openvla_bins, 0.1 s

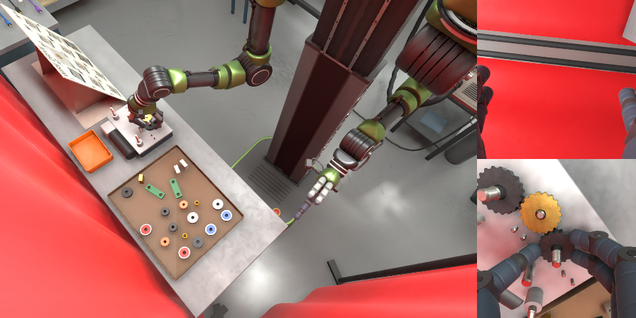R -325 -127 1084, -6 43 90, 99 -9 11, 28, tips 0 -24 145, 12 21 147, -12 21 147. L 186 133 824, -66 62 -43, -12 47 87, 126, tips 0 75 145, 12 -74 147, -12 -74 147. Base. Camera 1857, 7 -43 -90

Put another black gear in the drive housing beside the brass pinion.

128 128 128 128 128 128 61 128 126 128 128 130 128 128 130 128 128 128 128 128 128 128 255 128 128 128 128 128 128 128 128 128 128 128 128
